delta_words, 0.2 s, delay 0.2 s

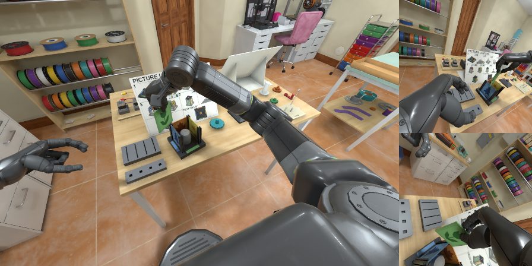R -137 344 426, 2 98 22, -90 -8 43, 0, tips 15 41 125, 23 54 126, 6 53 125, -10 42 56, -22 41 51. L -337 355 225, 78 57 25, 30 0 -95, 50, tips 15 -15 124, 24 -79 126, 6 -80 125, -10 -40 67, -22 -39 60. Base. Head -23 48. Camera 1466, 0 75 67, 100 0 0

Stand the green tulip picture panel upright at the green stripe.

R right 69 down 12 away 1 cw 20 open 1t502519493i499492497m500491495r500500500l501500500 L right 0 open 1t500500500m500500499r500500500l500500500 B500500500
